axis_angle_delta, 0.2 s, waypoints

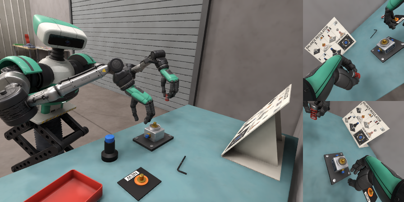R 635 -158 119, -1 0 -100, 97 26 -1, 21, tips 15 29 125, 21 65 125, 4 65 126, -13 65 122, -28 68 110. L 675 109 151, 0 0 -100, -88 47 0, 15, tips 15 -30 124, 21 -59 125, 4 -60 126, -12 -53 122, -28 -55 109. Camera 849 -761 399, -27 91 -31, 95 31 7

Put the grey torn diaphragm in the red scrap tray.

right position: 1.4 2.2 -0.1; rotation: 0.17 -0.99 -0.03 0.3; gripper: 2.1; index: 0.0 0.0 0.0; middle: 0.0 0.0 0.0; ring: 0.0 0.0 0.0; little: 0.0 0.0 0.0
left position: 0.0 1.6 0.2; rotation: 0.56 0.83 0.00 0.1; gripper: 0.0; thumb: 0.0 -0.9 -0.3; index: 0.0 0.5 -0.2; middle: 0.1 0.5 -0.2; ring: 0.0 0.0 0.0; little: 0.0 0.0 0.0
